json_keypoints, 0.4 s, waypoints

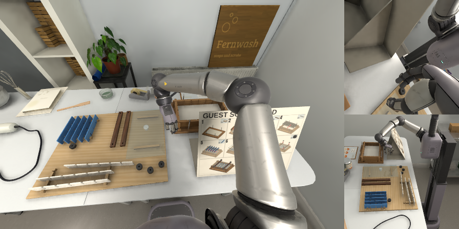R 425 -32 138, 0 -1 -100, -97 -24 0, 30, tips 13 17 105, 20 61 105, 5 60 105, -8 34 55. Base. Head -6 49. Camera 124 -3 565, 66 -7 -75, -10 -100 0
{"arm": {"points": [424.7, -30.9, 258.0, 449.4, -26.1, 137.9, 400.4, -38.3, 138.0], "thumb": [12.6, 17.4, 104.6], "index": [20.1, 60.8, 105.4], "middle": [5.2, 60.1, 104.9], "ring": [-8.5, 33.9, 55.3]}, "base": [0.0, 0.0, 0.000], "head": [-0.098, 0.850]}

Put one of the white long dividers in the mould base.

{"arm": {"points": [429.7, -37.4, 256.0, 453.9, -31.8, 135.9, 404.7, -44.0, 136.1], "thumb": [12.4, 17.6, 104.3], "index": [20.1, 60.9, 105.4], "middle": [5.2, 60.2, 104.8], "ring": [-8.5, 33.9, 55.4]}, "base": [-5.9, 25.2, 0.000]}
